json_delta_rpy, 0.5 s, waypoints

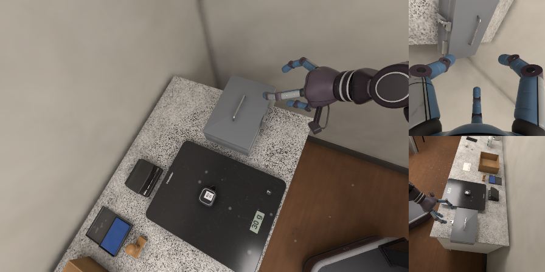R 258 -807 233, 43 -64 -64, 35 -53 77, 89, tips 0 -52 147, 45 26 147, -45 26 146. Camera 468 -533 726, 5 -42 -91, -93 31 -19

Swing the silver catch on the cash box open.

{"arm": {"position": {"x": 0.0, "y": -0.1, "z": -57.1}, "rotation": {"roll": -0.2, "pitch": -0.1, "yaw": 0.0}, "thumb": {"thumb_x": 0.0, "thumb_y": -0.2, "thumb_z": 0.0}, "index": {"index_x": 0.3, "index_y": -0.2, "index_z": 0.3}, "middle": {"middle_x": -0.3, "middle_y": -0.2, "middle_z": 0.3}}}
